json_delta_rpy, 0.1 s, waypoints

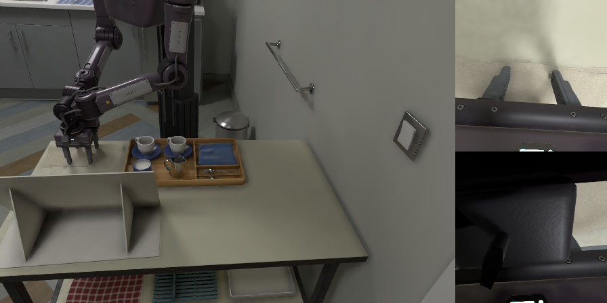R 340 -17 17, 0 0 -100, 72 -70 0, 60. L 408 54 17, 0 0 -100, 71 -70 0, 60. Base. Camera 803 1020 758, -64 -50 -58, -65 76 7

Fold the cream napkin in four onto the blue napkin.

{"right": {"position": {"x": -1.1, "y": 0.8, "z": -6.2}, "rotation": {"roll": -0.4, "pitch": -0.1, "yaw": 0.5}}, "left": {"position": {"x": -0.1, "y": -0.9, "z": -4.7}, "rotation": {"roll": -0.4, "pitch": -0.1, "yaw": 0.6}}, "base": {"forward": 0.2, "left": 0.0, "turn_left": 0.0}}
